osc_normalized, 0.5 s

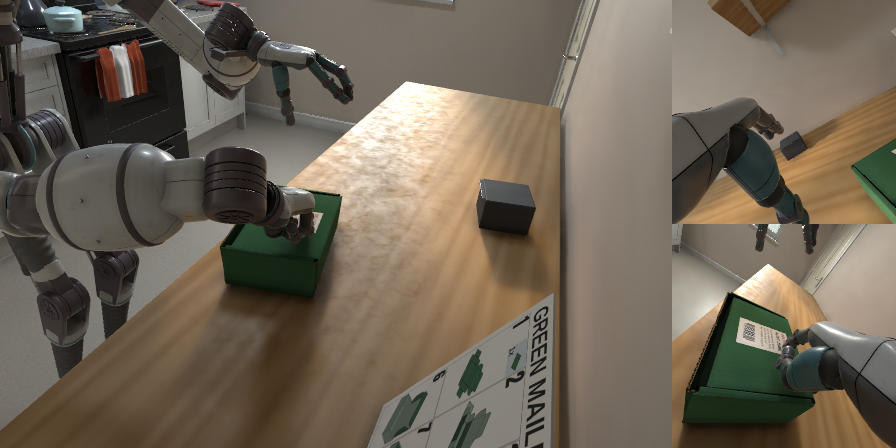R 782 -151 928, 4 19 -98, 17 97 19, 0, tips 44 95 117, 40 136 149, 7 50 80. L 681 163 1083, 50 6 -86, -86 -11 -50, 119, tips 21 13 152, 30 -128 154, 6 -130 155. Base. Camera 1087 -781 1416, -29 80 -52, 92 38 7

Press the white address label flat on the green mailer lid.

[0.001, -0.001, -0.035, 0.000, 0.000, 0.000, 1.00, 0.000, 0.000, 0.000, 0.000, 0.000, 0.000, 0.000, 0.000, 0.000, 0.000, 0.000, 0.000, 0.000, 0.000, 0.000, -1.00, 0.000, 0.000, 0.000, 0.000, 0.000, 0.000, 0.000, 0.000, 0.000, 0.000, 0.000, 0.000]
